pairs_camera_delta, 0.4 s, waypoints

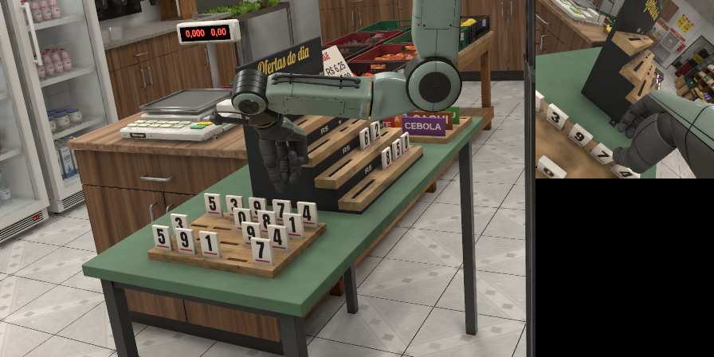R 36 4 1526, 13 94 33, 45 -35 82, 27, tips 19 33 149, 31 79 150, 8 80 150, -13 48 79. Base. Camera 1391, -13 -94 -32

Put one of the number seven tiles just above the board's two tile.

position x=-8 y=+27 z=+0 rotation rx=+0.2 ry=+3.7 rz=+1.7 grip=+1 thumb thumb_x=+0 thumb_y=+0 thumb_z=+0 index index_x=+0 index_y=+0 index_z=+0 middle middle_x=+0 middle_y=+0 middle_z=+0 ring ring_x=+0 ring_y=+0 ring_z=+0
